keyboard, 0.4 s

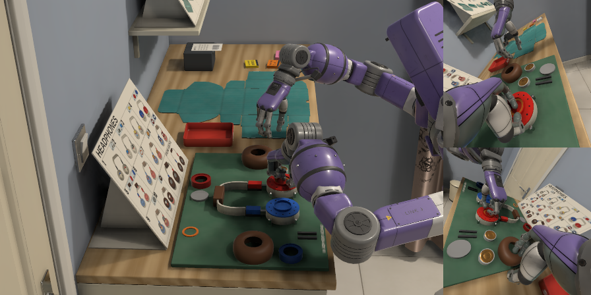R 123 900 1721, -3 100 -3, -69 -4 -72, 38, tips 15 20 124, 24 73 125, 6 73 126, -10 40 66. L 141 948 1505, 0 100 0, 46 0 -89, 3, tips 17 -34 107, 18 -60 108, 6 -43 74, -10 -40 66. Base. Camera 988, -1 48 87, 100 3 0

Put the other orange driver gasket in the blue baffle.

R> s6 z13 thumb 0 -7 0 index 0 8 0 middle 0 7 -1 L> a3 r13 s3 z4 thumb 0 3 0 index -1 -4 0
